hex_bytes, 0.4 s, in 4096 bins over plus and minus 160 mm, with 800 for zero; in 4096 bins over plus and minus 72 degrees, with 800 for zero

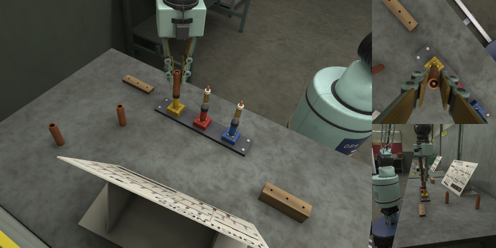R 5 532 645, 0 100 0, 99 0 14, 24. Base. Camera 699, 5 76 65, 100 -6 0

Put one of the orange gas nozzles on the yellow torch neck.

7FC802776800800800FFC800800800
